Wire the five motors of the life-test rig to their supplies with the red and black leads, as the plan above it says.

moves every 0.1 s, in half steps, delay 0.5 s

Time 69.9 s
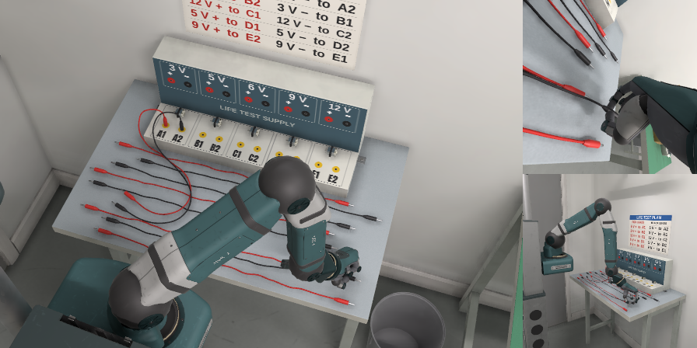C556 R553874420529593477563499578000t516537604i519557607m506545563e509739400

R463458595519494502500t501508496i502491494
R458460594520494503500t501510495i502489493
R452462592522496504500t501511494i502488492
R448464588522496507500t502513494i503487491
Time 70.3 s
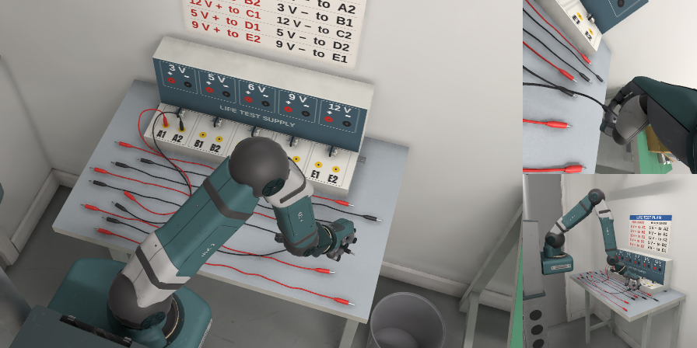C556 R548858433529595486561492579000t517536605i519557607m506545562e497726401

R437466580524496508500t502512494
R425472571526498509500t502514494i503485491
R416476561527498511500
R410482555526496512500
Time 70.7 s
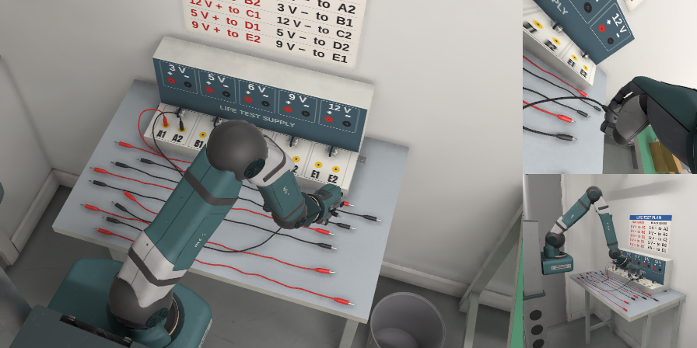C556 R541849453528596501558482579000t517537604i519557607m506545562e488722406

R407484552525496514500
R404486550525494517500t502513493i504485489
R401488548525494517500
R400492542525492517500
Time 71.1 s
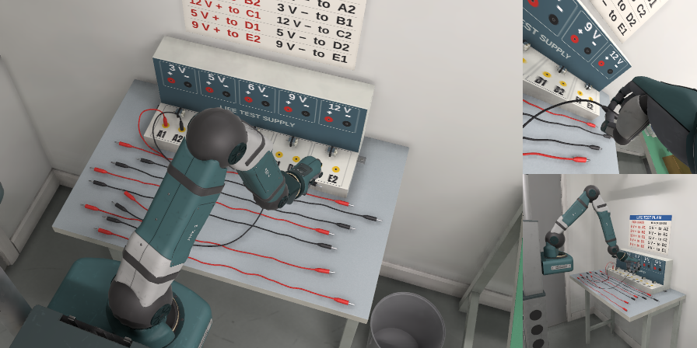C556 R527842470522596519558471576000t516537605i519556607m506545562e480719410

R395498528524492518500
R393506514523492520500
R392512500520490520500
R392516493518488519500
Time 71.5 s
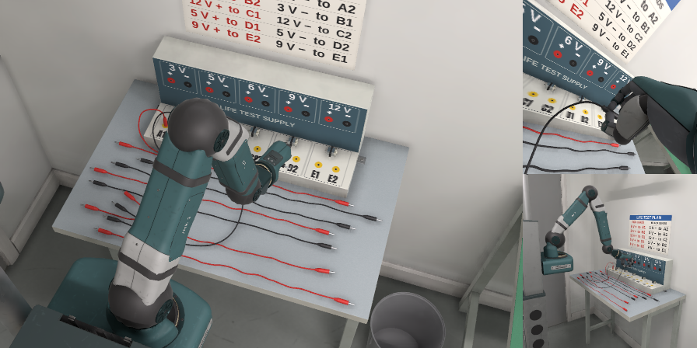C556 R507839482512592537559464572000t516537605i519556608m506545562e473718415

R394518487515488519500
R393520482515486519500
R393524482516486522500t501513493i504484488
R398526488515486524500
